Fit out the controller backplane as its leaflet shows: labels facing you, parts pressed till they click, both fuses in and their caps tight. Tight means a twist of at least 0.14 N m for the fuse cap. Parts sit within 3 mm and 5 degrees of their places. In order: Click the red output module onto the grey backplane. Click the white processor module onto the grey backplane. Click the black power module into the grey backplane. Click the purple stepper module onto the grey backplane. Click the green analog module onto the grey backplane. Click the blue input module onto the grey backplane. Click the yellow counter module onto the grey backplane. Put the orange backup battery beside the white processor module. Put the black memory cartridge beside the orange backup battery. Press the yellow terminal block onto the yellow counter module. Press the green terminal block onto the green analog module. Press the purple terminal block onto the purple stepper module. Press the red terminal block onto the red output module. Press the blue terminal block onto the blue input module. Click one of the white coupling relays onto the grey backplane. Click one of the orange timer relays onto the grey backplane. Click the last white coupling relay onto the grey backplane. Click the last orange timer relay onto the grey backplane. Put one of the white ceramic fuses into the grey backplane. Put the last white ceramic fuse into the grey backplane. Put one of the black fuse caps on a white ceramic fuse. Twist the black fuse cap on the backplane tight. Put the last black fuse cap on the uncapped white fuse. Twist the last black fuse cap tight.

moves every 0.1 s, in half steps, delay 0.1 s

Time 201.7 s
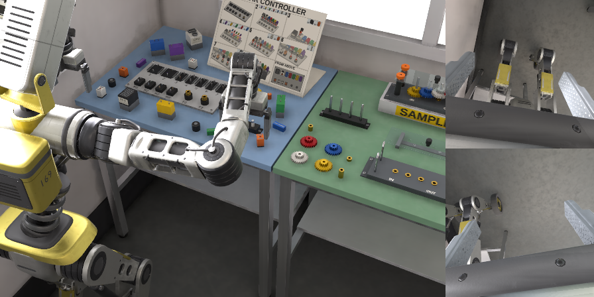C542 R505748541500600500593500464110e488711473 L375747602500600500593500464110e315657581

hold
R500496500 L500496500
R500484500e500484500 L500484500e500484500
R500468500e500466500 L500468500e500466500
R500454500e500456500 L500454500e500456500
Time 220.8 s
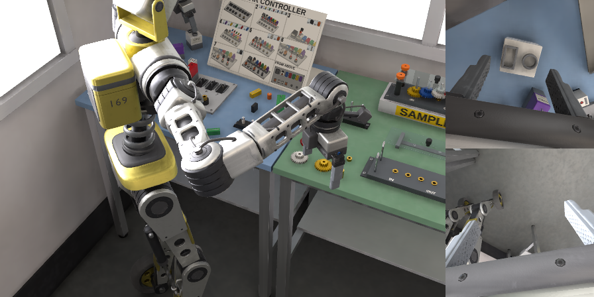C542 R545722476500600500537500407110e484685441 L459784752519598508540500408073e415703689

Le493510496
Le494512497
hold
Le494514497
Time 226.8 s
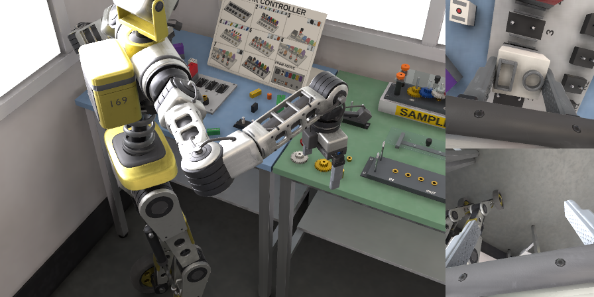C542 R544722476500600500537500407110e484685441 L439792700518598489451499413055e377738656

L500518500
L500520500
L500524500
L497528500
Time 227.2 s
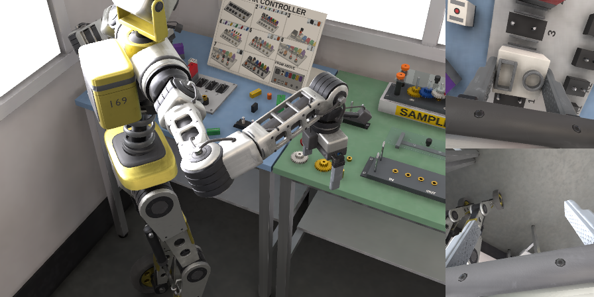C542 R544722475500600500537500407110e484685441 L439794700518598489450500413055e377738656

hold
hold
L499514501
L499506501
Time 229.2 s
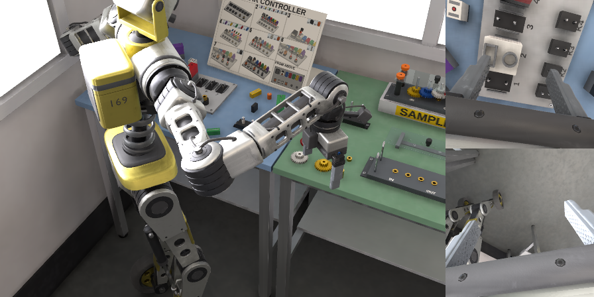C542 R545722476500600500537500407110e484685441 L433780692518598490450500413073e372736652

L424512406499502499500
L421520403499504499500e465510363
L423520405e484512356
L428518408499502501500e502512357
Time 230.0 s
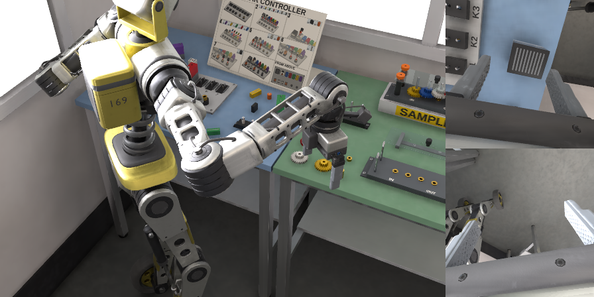C542 R544722475500600500537500407110e484685441 L404785657518598489448500415073e363738600

Le504504490
hold
hold
L504512499500502500500
L509526494
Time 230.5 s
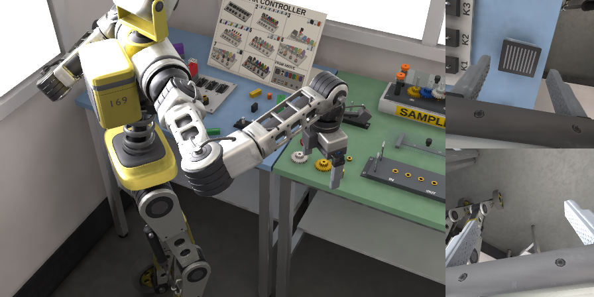C542 R544722476500600500537500407110e484685441 L403785655518598489448500415073e365739595

L510542496500502500500
L507550496
L503544497
L501530499
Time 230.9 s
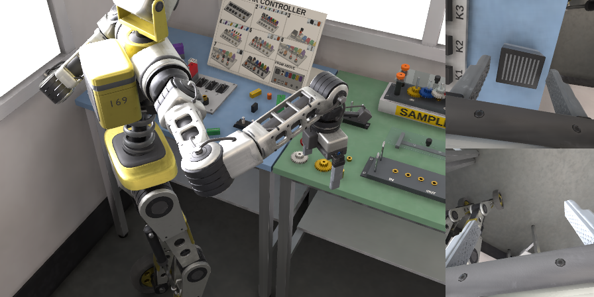C542 R545722476500600500537500407110e484685441 L405793654517598488446500416073e367741594

L500516500
L500506500500500500460
L500500500500500500460
L500500500500500500460
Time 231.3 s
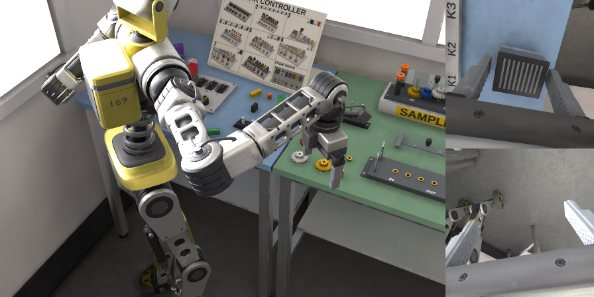C542 R545722476500600500537500407110e484685441 L405797654517598489446500416056e368742594

L500500500500500500490
L501496501500500500490
L503476506500500500490
L506454517e493500521
L514446545e491510559
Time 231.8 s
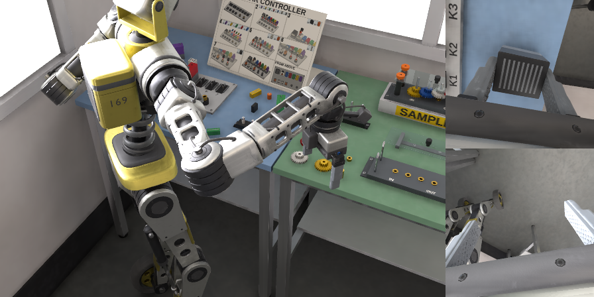C542 R544722476500600500537500407110e484685441 L405796655518598489447500416056e368741595

L528444574500498500500e492520598
L538446598
L542448611500498500500
L542448616500496500500e503480646
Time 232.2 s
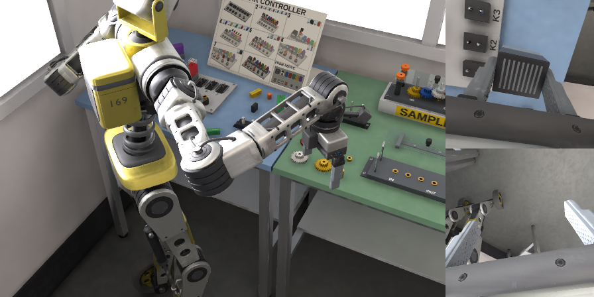C542 R544722476500600500537500407110e484685441 L410784669517598489447500415056e366744613

L542452616e509468637
L539470608503498500500e523474615
L538494595503498500500e523472592
L531532582e518470569
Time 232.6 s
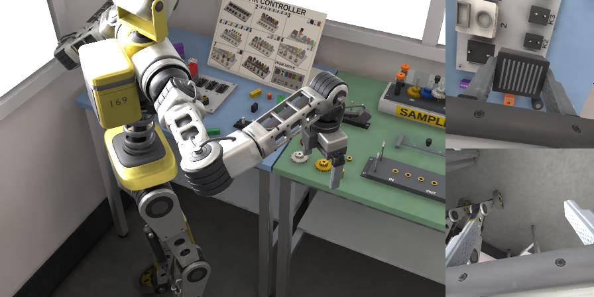C542 R544722476500600500537500407110e484685441 L419775693518598489449499414056e369740642

L524562567501498499500e521486550
L515566544501498499500
L508552523
L501528507
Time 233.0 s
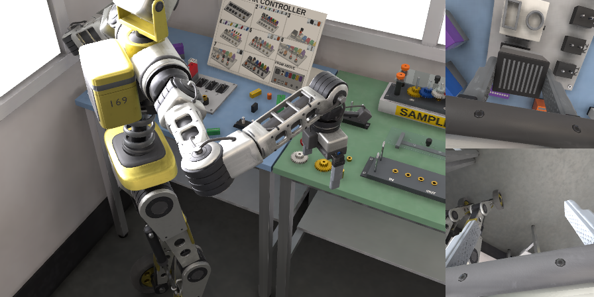C542 R545722476500600500537500407110e484685441 L424785707518598489450499413056e374737654

L500510500
hold
hold
L499510499
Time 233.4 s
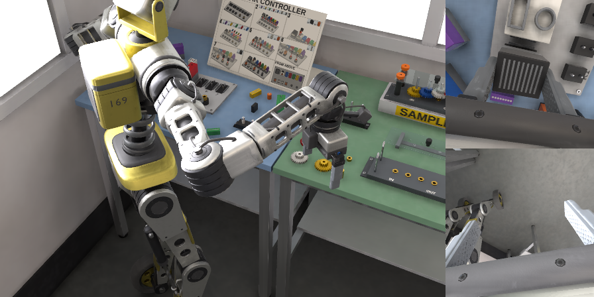C542 R545722476500600500537500407110e484685441 L425788708518598490450500413056e374738654

L499520499
L499522499
L499516501
L499514499
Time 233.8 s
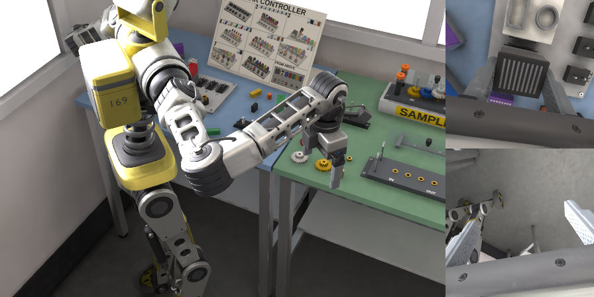C542 R545722476500600500537500407110e484685441 L425792708518598490450500413056e375738654

L500514500
L500518500
L500520500
L499524501
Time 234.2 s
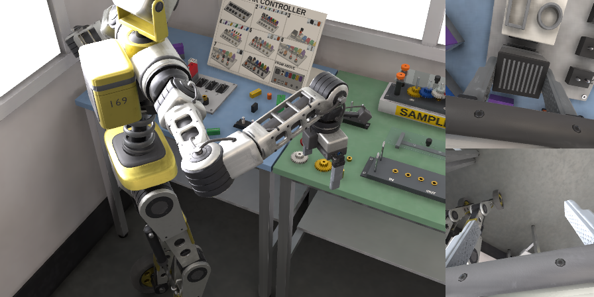C542 R545722475500600500537500407110e484685441 L425794708518598490450500413056e375739653

L499528501
hold
hold
L497514500
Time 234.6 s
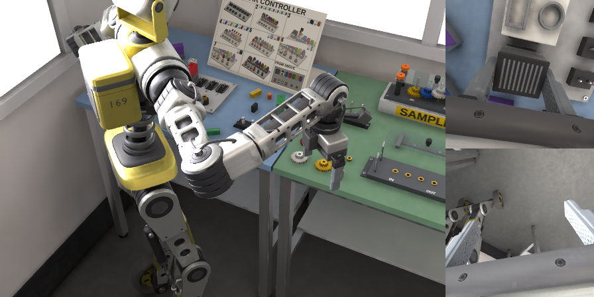C542 R545722475500600500537500407110e484685441 L425795708518598489450500413056e376739654

L497506500
L499500499
L500496500
hold
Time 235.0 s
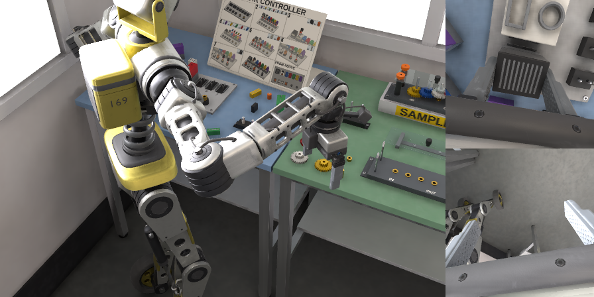C542 R545722476500600500537500407110e484685441 L425795708518598489450500413056e375739653

hold
L499498501500500500514
L499498501500500500509
hold
L499500499
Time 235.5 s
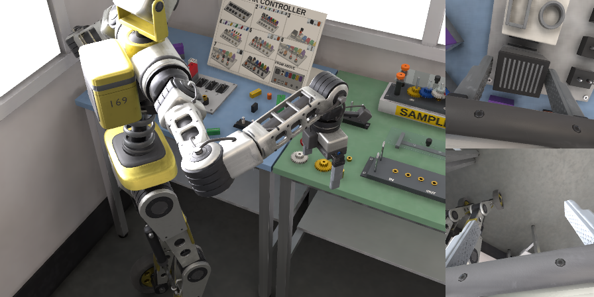C542 R545722476500600500537500407110e484685441 L425795708518598490450500413065e375739654

L500496497
L501478499500496500500
L503460503501490501508
L510448513501474504500
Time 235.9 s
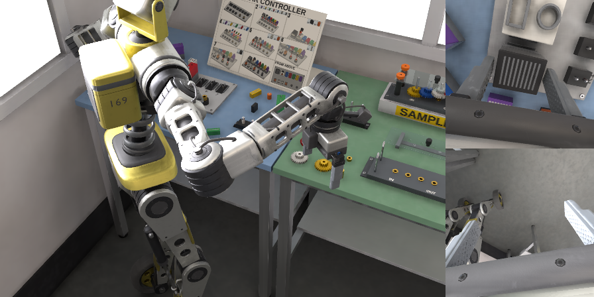C542 R545722476500600500537500407110e484685441 L425791708518598490452500412065e375739653

L517450520501450504500
L525462528500424506500
L529476536500406508500
L531488540499396510500
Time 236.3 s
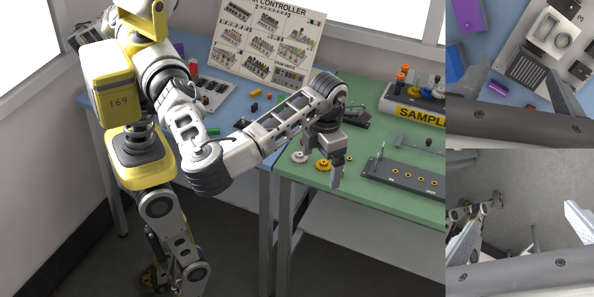C542 R544722476500600500537500407110e484685441 L429782713517599498493499400073e376739656

L529496538499392510500
L529502536497392508500
L531506537494392508500
L531510534493392507500
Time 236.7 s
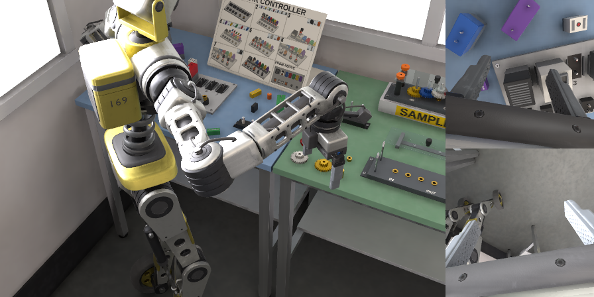C542 R544722476500600500537500407110e484685441 L435782721507600506565500424073e385741662

L531510534493394504500
L530510530491398503500
L528508528493408501500
L521506521494428500500
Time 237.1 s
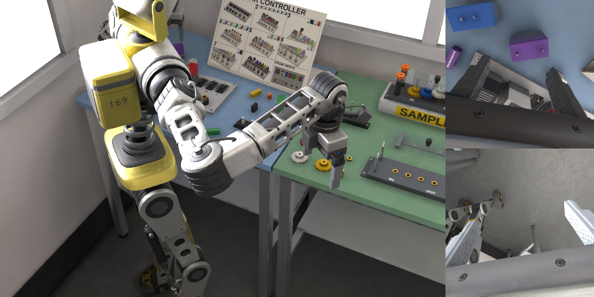C542 R544722476500600500537500407110e484685441 L441784728500600502600500490073e398743669

L514504514496452499500
L507502507499476499500
L503502503500492500500
hold
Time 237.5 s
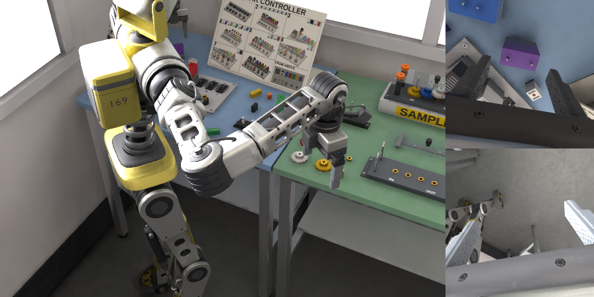C542 R545722476500600500537500407110e484685441 L444784731500600500598500521073e406744671

hold
L501512499
L501528499
L500546497
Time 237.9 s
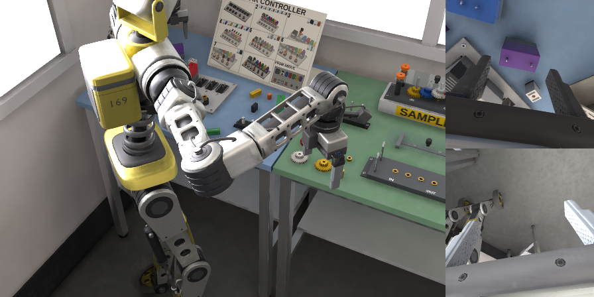C542 R545722476500600500537500407110e484685441 L444786730500600500598500521073e406744671

L500554500
L500548500
L500534500
L500518500
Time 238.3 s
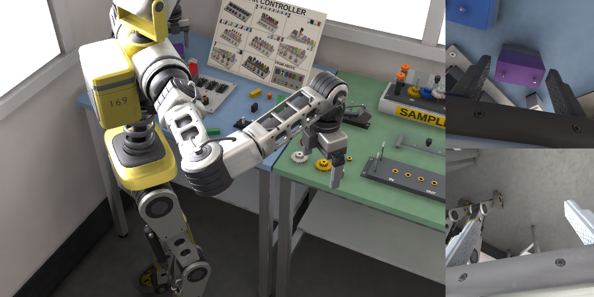C542 R545722476500600500537500407110e484685441 L444796730500600500598500521073e407747669

L500506500500500500460
L500498500500500500460
L500498500500500500460
L500500500501500499490
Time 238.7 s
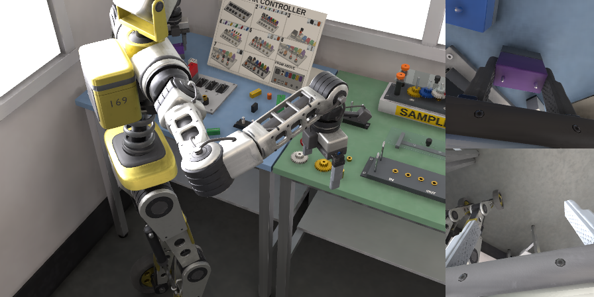C542 R545722476500600500537500407110e484685441 L444798730500600500598500521055e407747669

L500496500501500499490
L503476497500504500490
L507454490500512500500
L520436472500530500500
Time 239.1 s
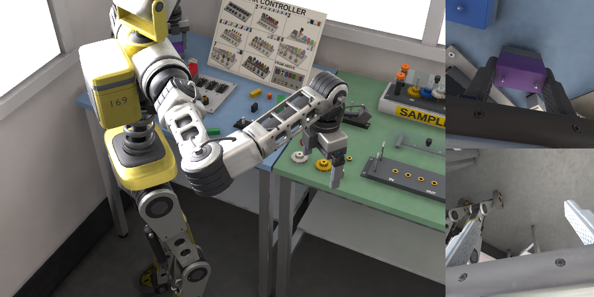C542 R545722476500600500537500407110e484685441 L445795730500600500598499519055e407747669

L533430454500552500500e474478511
L548436438501572501500e460452522
L557450424499584501500e457434531
L561462417497590500500e467428535
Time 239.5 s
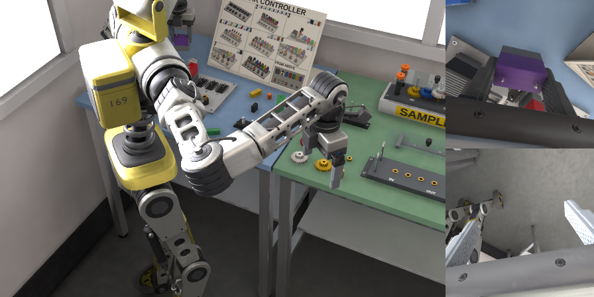C542 R545722476500600500537500407110e484685441 L453781719500600502597500477055e401742671

L563468416497592500500e487440532
L561472414497594500500e507458527
L563480416497594500500
L561498417499594499500
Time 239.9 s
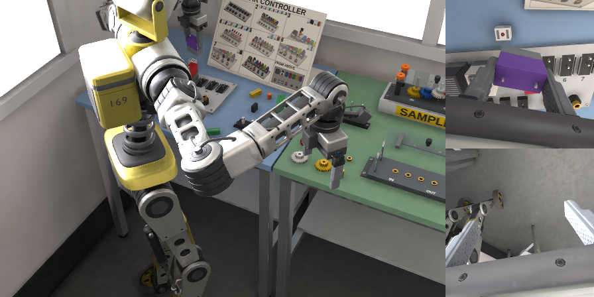C542 R545722476500600500537500407110e484685441 L466775702500600500562500421055e398729677

L563516418499594499500
L563530418500594500500
L563538418499590499500
L557540424499584499500
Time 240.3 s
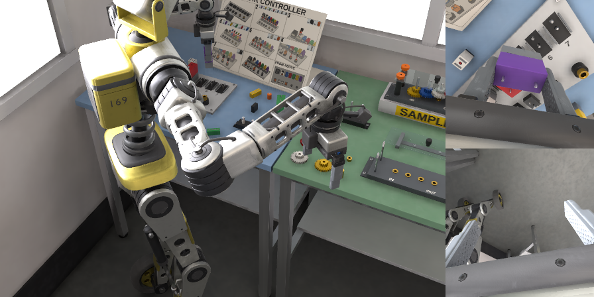C542 R545722476500600500537500407110e484685441 L479779684499600501498501400055e406729681

L550540434499574499500
L534540455500552500500
L520536475500528500500
L509522489500512500500
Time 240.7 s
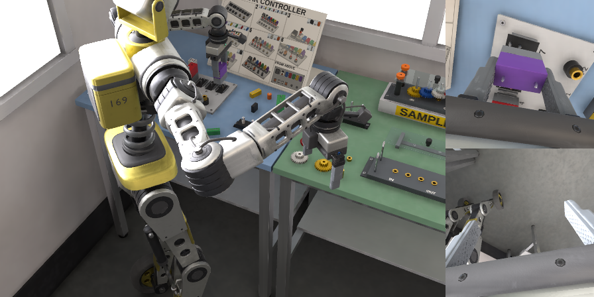C542 R545722476500600500537500407110e484685441 L488787672499600500453500412055e416737678

hold
hold
hold
L500508503500500497500
L500518503
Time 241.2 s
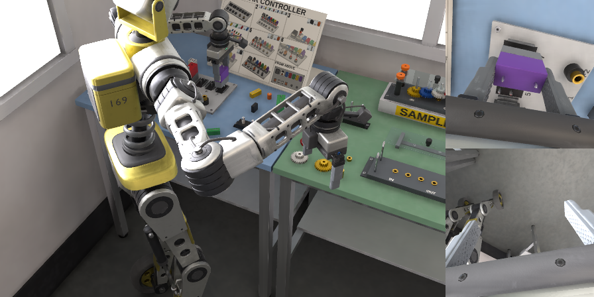C542 R545722476500600500537500407110e484685441 L488789672500600500450500413055e417738678

L499520501
L500518500
L500516500
L500514500
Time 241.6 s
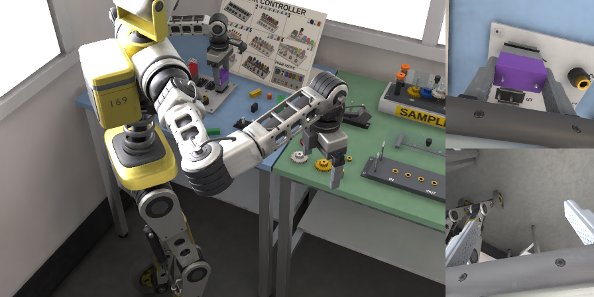C542 R545722476500600500537500407110e484685441 L488793672501600500450500413055e416739677

L500514500500498500500
L500516500
L500516500
L499520501
